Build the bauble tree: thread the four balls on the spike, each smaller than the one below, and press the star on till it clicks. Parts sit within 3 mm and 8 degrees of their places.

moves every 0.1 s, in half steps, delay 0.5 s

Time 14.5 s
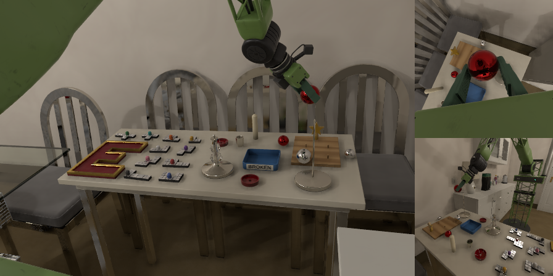C524 R572587501561576522534500406054e499447426

R437500541499492502500 B500500480
R444500539499492502500 B500500482
R452500533500494500500 B500499485
R457500527500494500500 B500499487
R468500521 B500500490
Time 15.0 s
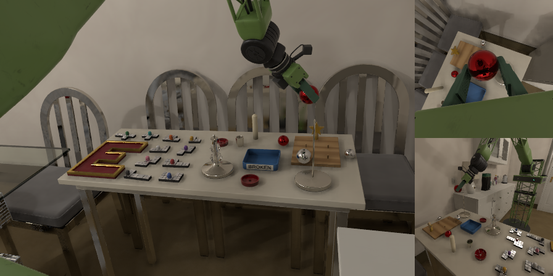C524 R571587501561576522534500406054e499447426

R478500516502496501500 B500501493
R487500510 B500500496
hold
hold
hold
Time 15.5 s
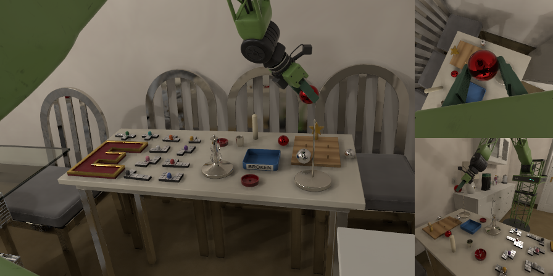C524 R572587501561577521534499406054e499447426

R498500499
hold
R500500500
hold
hold
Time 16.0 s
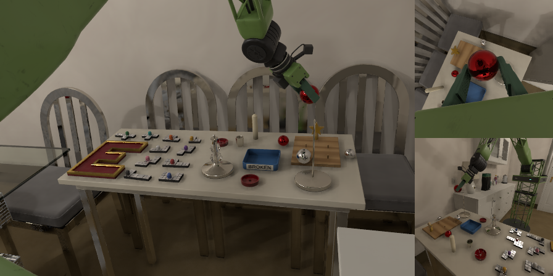C524 R571587502560577522534500406054e499447426

R500500493
R500502483
R499504464
R497506450
R498510443500502500500
R500514447
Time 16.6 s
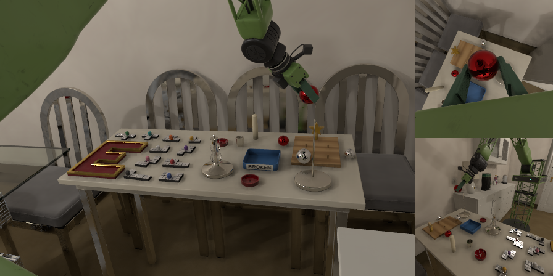C524 R571587501560577522534500406054e499447426

R502514461
R504510475
R501506488
hold
hold
